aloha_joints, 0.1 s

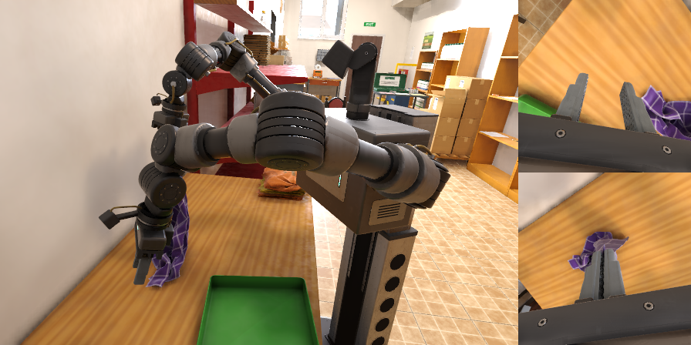R joints 136 23 -122 98 -72 27 24, 563 -231 1122, 21 -6 -98, -69 -72 -10, 2. L joints 114 13 -121 82 -58 12 -16, 658 135 971, 29 -6 -96, 3 -100 7, 40. Torso joints 683. Base. Camera 624 725 1414, -34 -87 -36, -94 35 4
[1.987, 0.229, -2.120, 1.437, -1.010, 0.207, -0.285, 0.36, 2.381, 0.403, -2.133, 1.710, -1.257, 0.478, 0.412, 0.02, 0.683, 0.000, 0.000, 0.000]

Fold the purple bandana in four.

[2.002, 0.280, -2.085, 1.556, -1.036, 0.210, -0.206, 0.36, 2.373, 0.460, -2.177, 1.768, -1.233, 0.412, 0.454, 0.00, 0.683, 0.000, 0.000, 0.000]
